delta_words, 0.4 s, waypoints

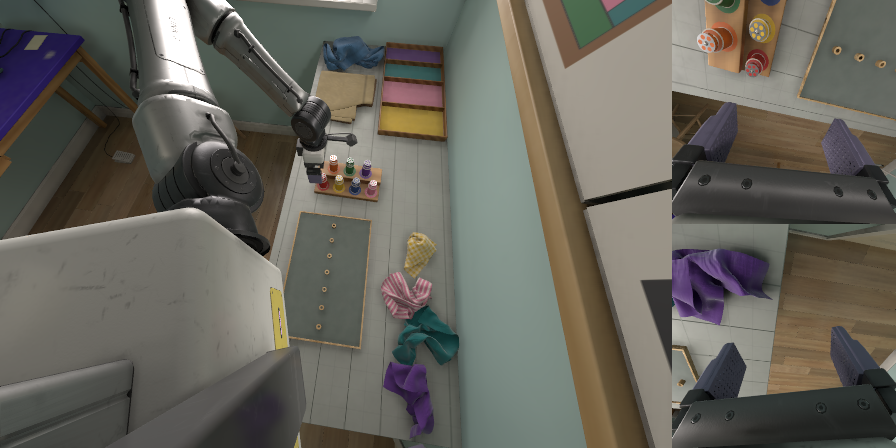R 194 667 -345, 0 100 0, 20 0 -98, 94. L -57 578 416, 0 100 0, -6 0 -100, 94. Head 79 69. Camera 816, 0 93 36, 100 0 0

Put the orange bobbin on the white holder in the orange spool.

done
